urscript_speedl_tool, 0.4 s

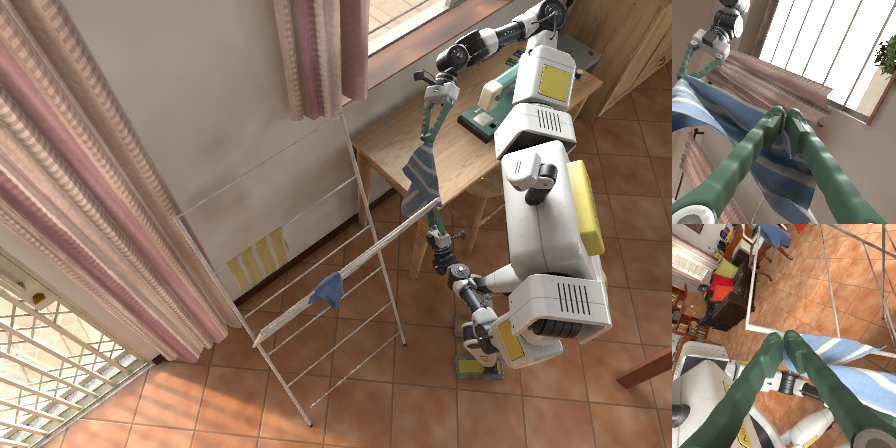R 233 1084 950, -32 40 -85, -56 65 52, 2. L 298 1476 976, -25 -74 62, -27 67 69, 1. Camera 2408, -3 85 52, 100 4 0

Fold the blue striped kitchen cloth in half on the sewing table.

speedl(in_tool([-0.002, 0.085, -0.097, -0.25, 0.08, -0.03]), a=5) # right
rq_move(255) # right
speedl(in_tool([0.006, -0.008, 0.045, -0.15, 0.00, -0.07]), a=5) # left
rq_move(254) # left
